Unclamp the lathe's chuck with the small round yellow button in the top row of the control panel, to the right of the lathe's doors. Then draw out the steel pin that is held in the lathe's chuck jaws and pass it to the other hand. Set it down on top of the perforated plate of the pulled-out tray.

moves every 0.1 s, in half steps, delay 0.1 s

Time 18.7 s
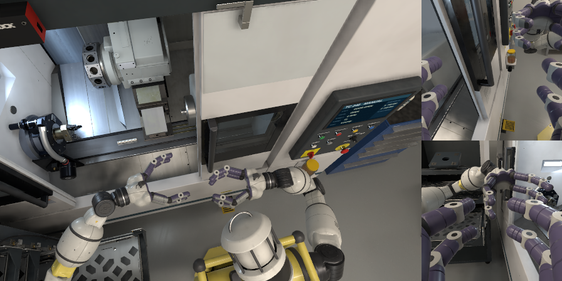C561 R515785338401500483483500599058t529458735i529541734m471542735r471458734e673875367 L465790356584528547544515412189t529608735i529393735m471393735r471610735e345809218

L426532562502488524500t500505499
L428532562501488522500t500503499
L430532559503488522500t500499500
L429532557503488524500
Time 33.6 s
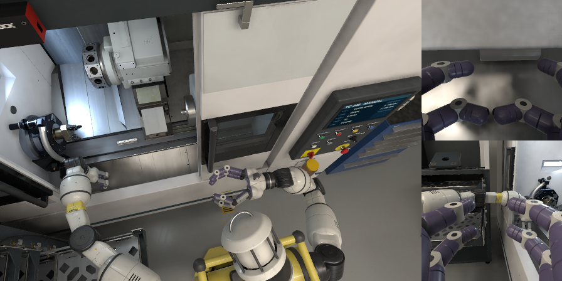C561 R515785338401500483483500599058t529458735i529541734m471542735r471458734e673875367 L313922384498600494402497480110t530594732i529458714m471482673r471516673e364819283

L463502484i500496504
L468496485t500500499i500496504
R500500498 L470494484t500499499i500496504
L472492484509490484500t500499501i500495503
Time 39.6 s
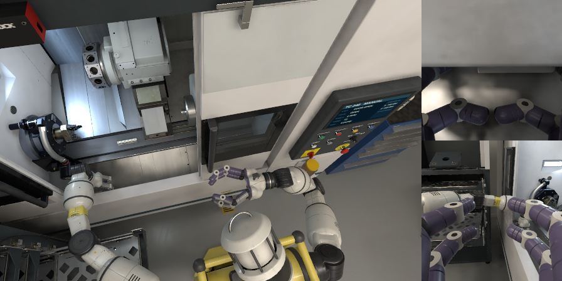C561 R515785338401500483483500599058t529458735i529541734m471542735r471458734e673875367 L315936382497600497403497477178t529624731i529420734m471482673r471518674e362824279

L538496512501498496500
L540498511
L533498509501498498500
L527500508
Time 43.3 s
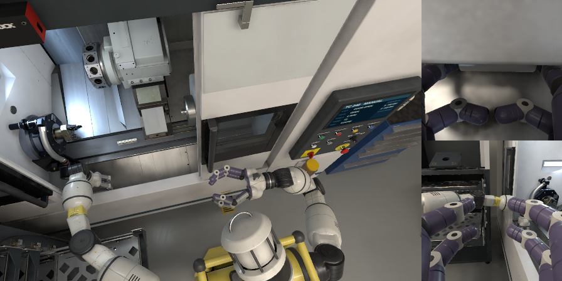C561 R515785338401500483483500599058t529458735i529541734m471542735r471458734e673875367 L315935383500600498403500477131t529588744i529432736m471482673r471518674e362824279

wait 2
L498496500
L499490502
L499484504
L499476506
L502472508
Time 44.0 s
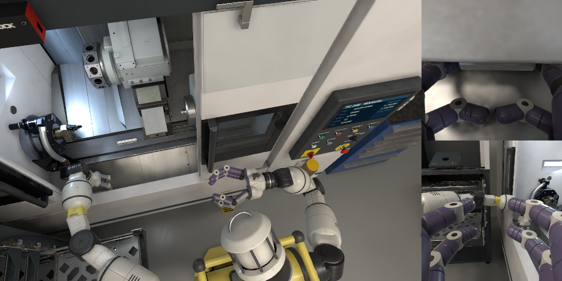C561 R515785338401500483483500599058t529458735i529541734m471542735r471458734e673875367 L315933383500600498403500477131t529588744i529431736m471482673r471518674e362824279

L504466509
L511460512
L520458514498500499500
R500500500 L526460515t500496501i500502500
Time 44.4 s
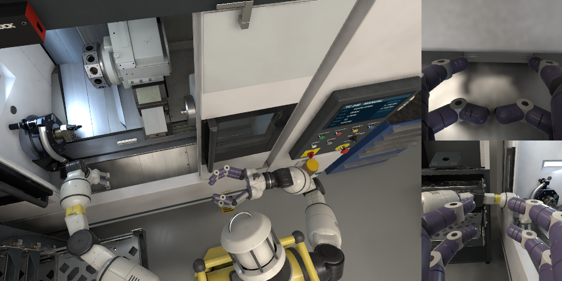C561 R515785338401500483483500599058t529458735i529541734m471542735r471458734e673875367 L316925385500600499403500477109t529580745i529445735m471482673r471518674e361821279

L528458514
L530454514498500499500t500499500i500501500
L534450515
L534458515498500499500
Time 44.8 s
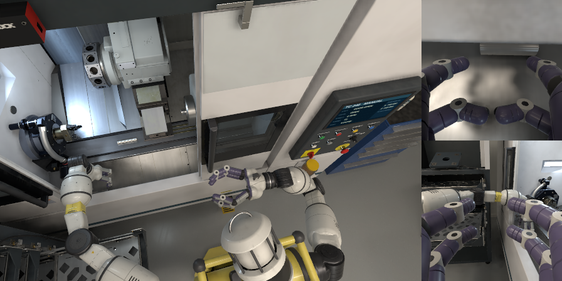C561 R515785338401500483483500599058t529458735i529541734m471542735r471458734e673875367 L322916388500600498403500477106t529578745i529447735m471482673r471518674e361816280

L527466512
L520478508
L513484505
L505492503
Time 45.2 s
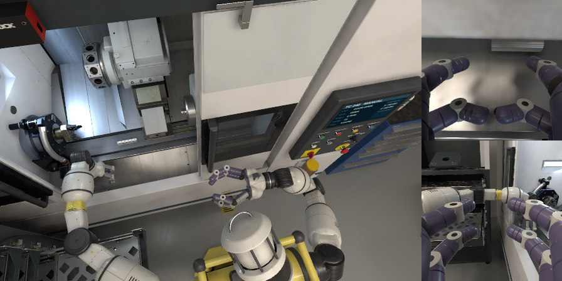C561 R515785338401500483483500599058t529458735i529541734m471542735r471458734e673875367 L328909390500600497403499477105t529578745i529447735m471482673r471518674e361813280

hold
hold
hold
Lt500513496i500485500
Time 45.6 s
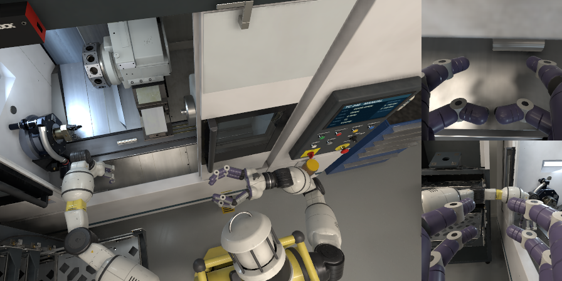C561 R515785338401500483483500599058t529458735i529541734m471542735r471458734e673875367 L328908391501600497403500477105t529578745i529447735m471482673r471518674e362813281

Li500482501
Lt500493500i500482501
Lt500472504i500482500
Lt500472503i500482499
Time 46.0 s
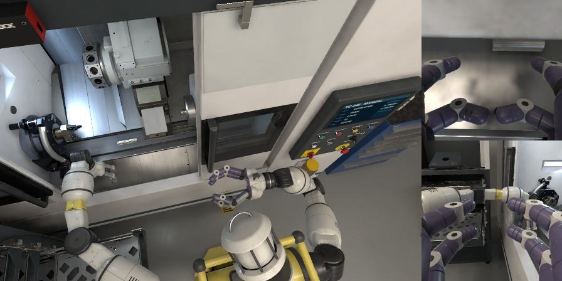C561 R515785338401500483483500599058t529458735i529541734m471542735r471458734e673875367 L328908391501600497403500477127t529581743i529428736m471482673r471518674e362813281

Lt500471501i500486499
Lt500471499
Lt500472498
Lt500472496
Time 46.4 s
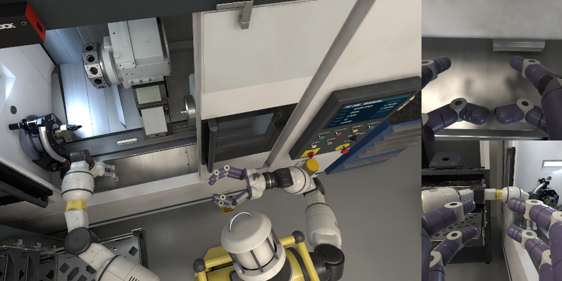C561 R515785338401500483483500599058t529458735i529541734m471542735r471458734e673875367 L328908391501600497403500477102t529541745i529413735m471482673r471518674e362813281

Lt500472494
Lt500473493
Lt500477492
Lt500485494
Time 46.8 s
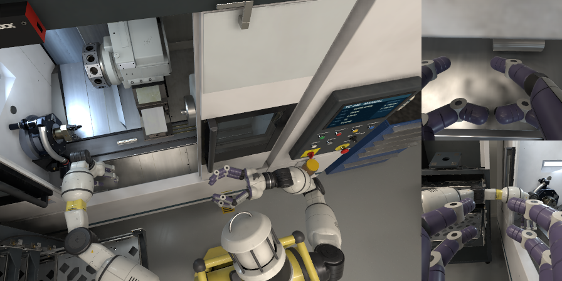C561 R515785338401500483483500599058t529458735i529541734m471542735r471458734e673875367 L328908391501600497403500477067t529505738i529412735m471482673r471518674e362813281

Lt500491496
Lt500495497
Lt500496497
hold
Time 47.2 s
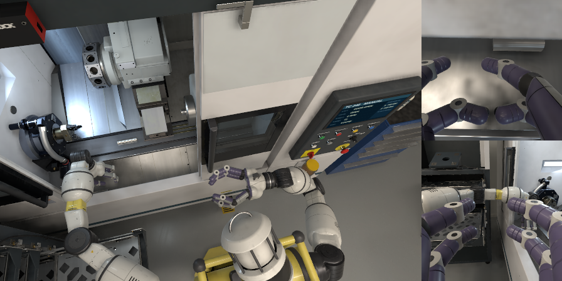C561 R515785338401500483483500599058t529458735i529541734m471542735r471458734e673875367 L328908391501600497403500477054t529492732i529412735m471482673r471518674e362813281

Lt500498498
Lt500498498
Lt500498498
Lt500498498
Lt500498498
Lt500502499
Lt500512503
hold
Lt500512503
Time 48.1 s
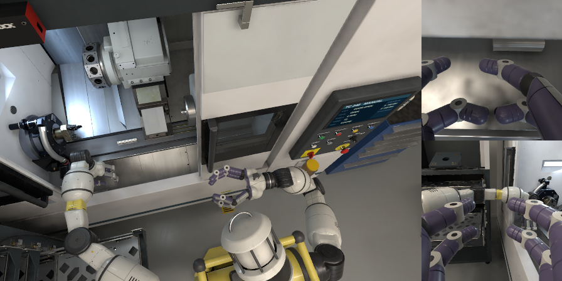C561 R515785338401500483483500599058t529458735i529541734m471542735r471458734e673875367 L328908391501600497403500477054t529492728i529412735m471482673r471518674e362813281

Lt500512502
Lt500513502
Lt500512502
Lt500512501
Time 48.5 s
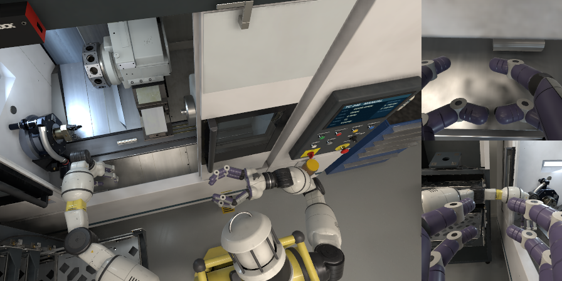C561 R515785338401500483483500599058t529458735i529541734m471542735r471458734e673875367 L328908391501600497403500477071t529510732i529412735m471482673r471518674e362813281

Lt500512501
Lt500512501
Lt500512500
Lt500512500
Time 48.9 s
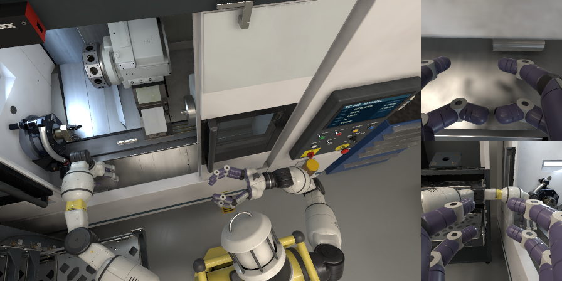C561 R515785338401500483483500599058t529458735i529541734m471542735r471458734e673875367 L328908391501600497403500477087t529525734i529412735m471482673r471518674e362813281

Lt500513500
Lt500513500
L497506497t500513499
L492514494t500513499
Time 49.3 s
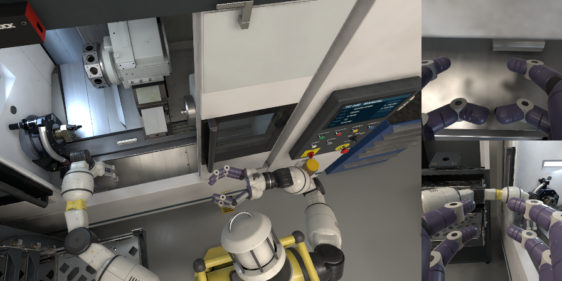C561 R515785338401500483483500599058t529458735i529541734m471542735r471458734e673875367 L328908391501600497403500477103t529542734i529412735m471482673r471518674e362813281

L484524491t500514499
L477532489t500514499
L472540484t500514498
L467546481t500513498
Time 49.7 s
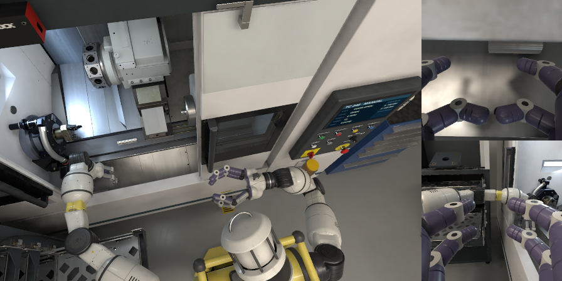C561 R515785338401500483483500599058t529458735i529541734m471542735r471458734e673875367 L325913389501600497403500477121t529559733i529412735m471482673r471518674e362815281

L467544481502500501500t500513497
L469538482t500510497
L472530484
L477522489502500501500t500502498
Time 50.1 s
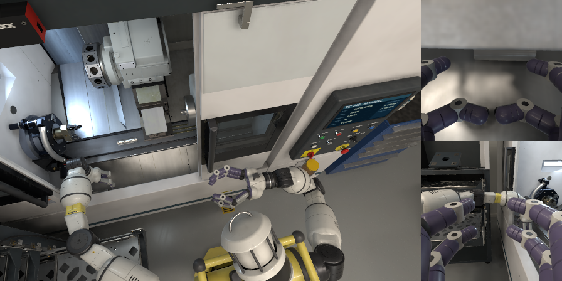C561 R515785338401500483483500599058t529458735i529541734m471542735r471458734e673875368 L318923385501600497403501477137t529576729i529412735m471482673r471518674e362820280

L484514491t500500499
L488508494
L493502497
hold
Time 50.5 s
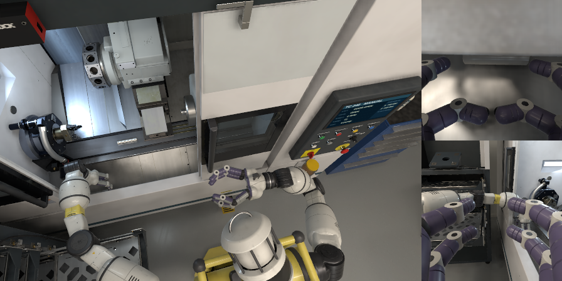C561 R515785338401500483483500599058t529458735i529541734m471542735r471458734e673875367 L314926383501600498403501477139t529577727i529412735m471482673r471518674e361821279

hold
L500500500
Lt500513503
hold
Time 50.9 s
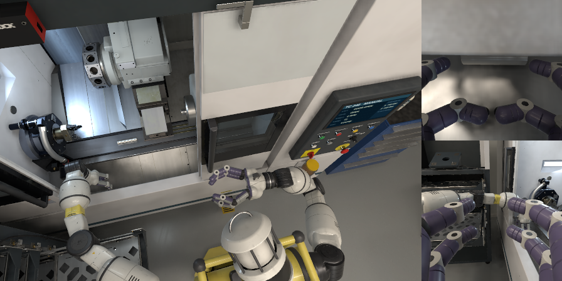C561 R515785338401500483483500599058t529458735i529541734m471542735r471458734e673875367 L314926383500600498403499477139t529578728i529412735m471482673r471518674e361821279

Lt500511502
Lt500505501
hold
hold
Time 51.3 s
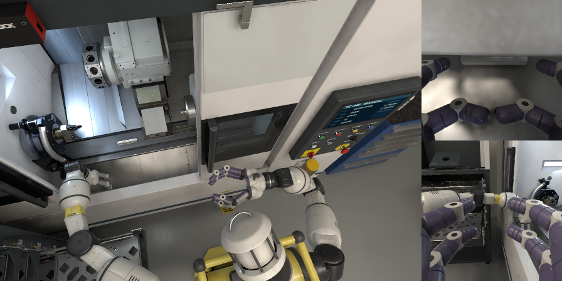C561 R515785338401500483483500599058t529458735i529541734m471542735r471458734e673875367 L314926383500600498403499477154t529593731i529412735m471482673r471518674e361821279

Lt500499500
hold
hold
Lt500499500
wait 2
L500506500
L500512498
L500526498
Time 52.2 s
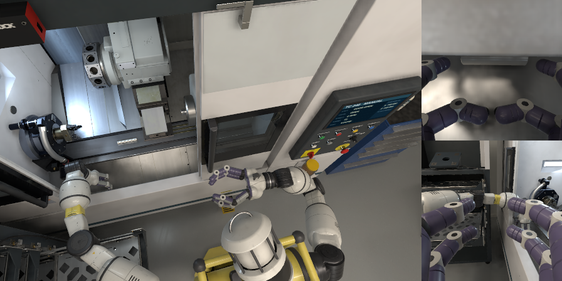C561 R515785338401500483483500599058t529458735i529541734m471542735r471458734e673875367 L314927383500600498403499477153t529591731i529412735m471482673r471518674e361821279

L498534499e505508503
L498534499
L497528497
L501518498
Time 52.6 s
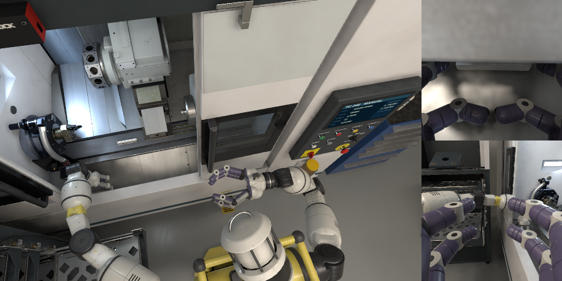C561 R515785338401500483483500599058t529458735i529541734m471542735r471458734e673875368 L313934382501600498403500477153t529591731i529412735m471482673r471518674e362823280

L500510500
hold
hold
L500500500
hold
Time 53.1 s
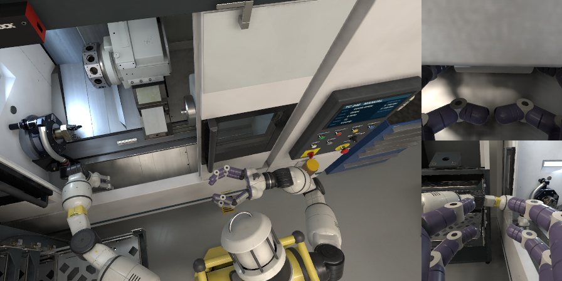C561 R515785338401500483483500599058t529458735i529541734m471542735r471458734e673875367 L313936382501600498403500477153t529591731i529412735m471482673r471518674e363825280

Lt500501499i500513500
Lt500487503i500518501
Lt500473505i500514502
Lt500473504i500511502
Lt500473503i500510502
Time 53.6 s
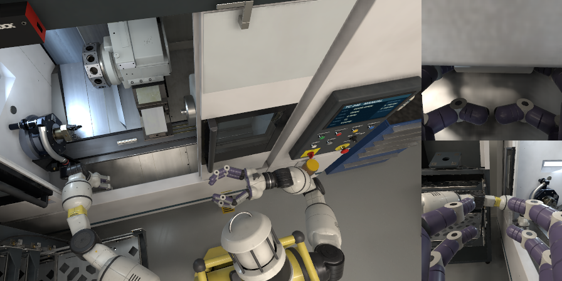C561 R515785338401500483483500599058t529458735i529541734m471542735r471458734e673875367 L313936382501600498403500477131t529581734i529424736m471482673r471518674e362825280

Lt500473502i500513502
Lt501473502
Lt501472502
L511508502t501472501
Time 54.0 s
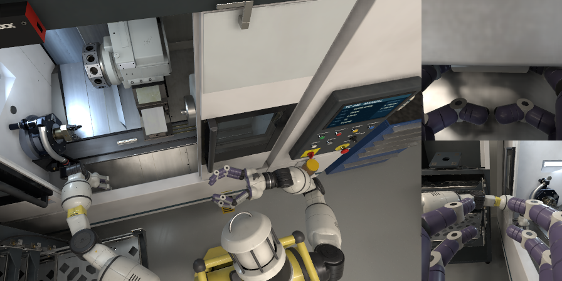C561 R515785338401500483483500599058t529458735i529541734m471542735r471458734e673875368 L312935382500600498403499477130t529574738i529419737m471482673r471518674e362824280

Lt501472501
hold
hold
hold
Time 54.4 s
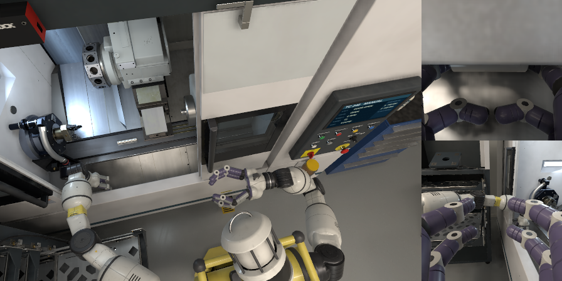C561 R515785338401500483483500599058t529458735i529541734m471542735r471458734e673875367 L312935382499600497403498478130t530573740i529418737m471482673r471518674e362824280

hold
L513510501
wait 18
L513508503
L513504503
L511500504
L511496504
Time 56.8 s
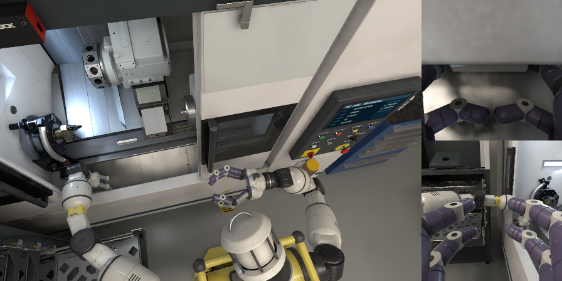C561 R515785338401500483483500599058t529458735i529541734m471542735r471458734e673875367 L312935382498600497403498478130t531573741i529418738m471482673r471518674e362824280

L509494504
L507490504
L505486505
R502500500 L503482505t499477499i500523501
